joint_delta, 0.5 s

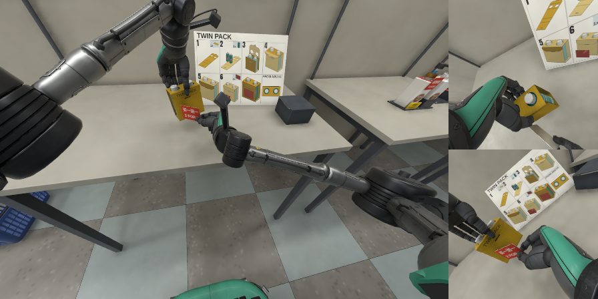R joints 65 42 -67 120 -2 -66 152, 610 -30 89, 63 70 -32, 72 -68 -8, 0, tips 17 45 122, 19 55 125, 7 45 62, -10 43 56, -22 42 51. L joints 106 -2 -64 43 46 -94 58, 698 11 155, -13 -5 -99, -93 -35 14, 44, tips 15 -15 124, 21 -74 125, 4 -74 125, -12 -74 122, -27 -69 109. Torso joints 156. Base. Head -12 32. Camera 193 -18 375, 68 -17 -72, -19 -98 5

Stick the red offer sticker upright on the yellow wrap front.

R537604496466623743420501t503514493i501485494m500500500r500499500l501500500 L501501501502500499500485t499480496i500509498m500508498r501503499l499499500 B500500500
